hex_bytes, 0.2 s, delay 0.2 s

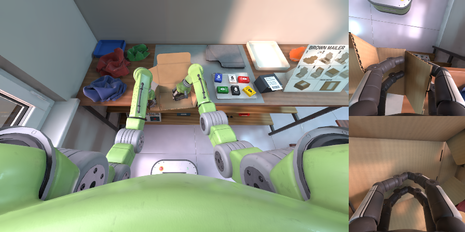R 13 709 494, -42 91 -3, -90 -42 -9, 0, tips 19 -3 144, 18 5 146, -18 5 147, -18 -3 146. L -171 690 426, -8 100 -1, -99 -8 -10, 14, tips 18 17 146, 18 -13 144, -18 -12 144, -18 16 145. Base. Head 0 64. Camera 725, 0 90 44, 100 0 0

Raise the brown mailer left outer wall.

7FE803803800800800FFB8008008008008008008008008008008008007F07F47F29938047FFDBB80080F7FD8007F38008007F480180080F7FE800800800800800
